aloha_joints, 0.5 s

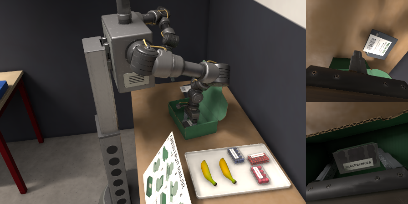R joints 71 2 -125 89 -54 -9 -3, 354 -58 806, -17 0 -99, -2 100 0, 102. L joints 82 41 -117 134 -70 -38 90, 369 269 952, 20 0 -98, 98 0 20, 0. Torso joints 881. Base. Camera -151 -1258 1835, 20 81 -55, 96 -27 -5
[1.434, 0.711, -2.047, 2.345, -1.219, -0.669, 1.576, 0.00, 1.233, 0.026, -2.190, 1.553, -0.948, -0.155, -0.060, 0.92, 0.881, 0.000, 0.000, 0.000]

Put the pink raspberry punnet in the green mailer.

[1.434, 0.712, -2.047, 2.345, -1.219, -0.670, 1.576, 0.00, 1.256, 0.031, -2.176, 1.594, -0.971, -0.156, -0.030, 1.00, 0.882, 0.000, 0.000, 0.000]
